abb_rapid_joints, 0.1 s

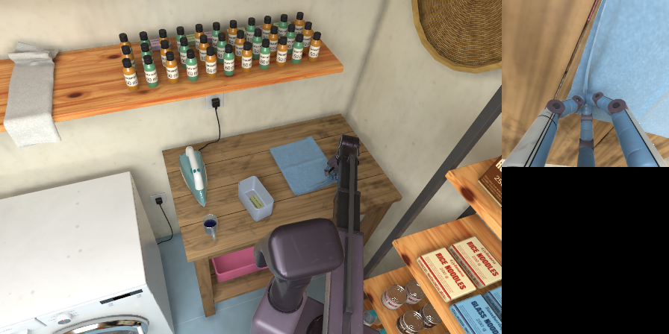R joints -14 146 144 3 -85 -28, 774 198 24, 7 7 -100, 74 67 10, 0, tips 0 -3 147, 4 3 146, -3 5 146. Torso joints 629. Camera -288 156 1250, 59 25 -77, 44 -90 4
MoveAbsJ [-14.4,145.9,143.7,2.7,-85.0,-27.8], vmax, fine, tool0;
g_MoveTo 0.0;
Set_thumb [0.0,-3.3,146.8];
Set_index [4.0,3.4,145.7];
Set_middle [-3.4,4.8,146.3];
Set_torso [628.6];

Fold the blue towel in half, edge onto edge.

g_MoveTo 52.7;
Set_thumb [0.0,29.8,119.3];
Set_index [-31.6,-18.5,106.0];
Set_middle [32.3,-18.5,105.2];
Set_torso [634.4];
